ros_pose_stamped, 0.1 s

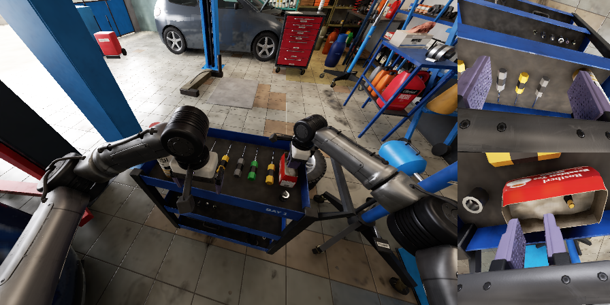R 659 -169 918, -1 0 -100, 100 -5 -1, 26. L 430 128 1048, 0 0 -100, 0 100 0, 94. Camera 237 14 1402, 65 12 -75, 18 -98 0
right_pose: {position: {x: 0.6590, y: -0.1691, z: 0.9185}, orientation: {x: -0.726, y: -0.688, z: 0.002, w: 0.004}}
right_gripper: {position: 0.0256}
left_pose: {position: {x: 0.4303, y: 0.1277, z: 1.0475}, orientation: {x: 0.000, y: 1.000, z: 0.000, w: 0.000}}
left_gripper: {position: 0.0940}

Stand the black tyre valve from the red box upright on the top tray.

right_pose: {position: {x: 0.7008, y: -0.1754, z: 0.9155}, orientation: {x: -0.726, y: -0.688, z: 0.000, w: 0.000}}
left_pose: {position: {x: 0.4299, y: 0.1276, z: 1.0474}, orientation: {x: 0.000, y: 1.000, z: 0.000, w: 0.000}}
